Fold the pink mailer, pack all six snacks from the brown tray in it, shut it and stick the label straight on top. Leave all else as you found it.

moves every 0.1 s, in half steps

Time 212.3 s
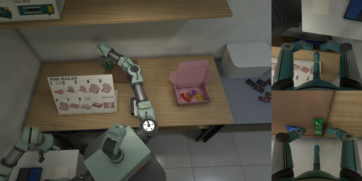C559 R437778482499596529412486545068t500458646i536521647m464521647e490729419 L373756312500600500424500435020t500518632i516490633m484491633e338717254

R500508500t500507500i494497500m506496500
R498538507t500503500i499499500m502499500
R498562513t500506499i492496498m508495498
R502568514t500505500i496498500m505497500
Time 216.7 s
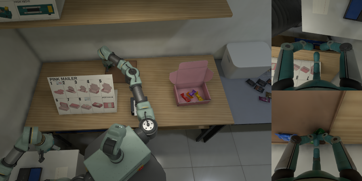C559 R436790485499596529412485545000t500492643i506506644m496502642e487736418 L373756312500600500424500435020t500518632i516490633m484491633e338717254

R519444480
R539412458500498500500
R562402437499496498500
R589416416497492497500
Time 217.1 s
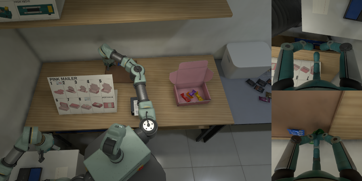C559 R441779480499596529412485545000t500492643i506505644m496501642e498730420 L373756312500600500424500435020t500518632i516490633m484491633e338717254

R608440403495488497500
R623462397492484496500
R632472392492484496500
R636476391492482496500i487491491
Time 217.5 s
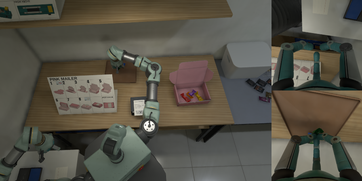C559 R460770464498596527408488538000t500492643i506505644m496501642e525726420 L373756312500600500424500435020t500518632i516490633m484491633e338717254

R638476390492482496500
R639478394492482496500
R640480398492482496500
R643484401492482496500t500509496
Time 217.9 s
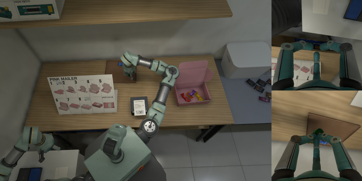C559 R483767447498597524405490529000t500491644i506505644m496501642e550726412 L373756312500600500424500435020t500518632i516490633m484491633e338717254

R646488402492480494500t500510495
R647488402492480494500
R645488400492480494500i487491491m512494493
R647488400492480496500
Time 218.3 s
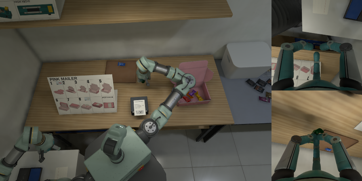C559 R507765431498598520402494518000t500491644i506505644m496501642e572730398 L373756312500600500424500435020t500518632i516490633m484491633e338717254

R647488402492480496500
R651488405492480496500
R652488409492480496500e594512351
R655488420492480494500e586496339
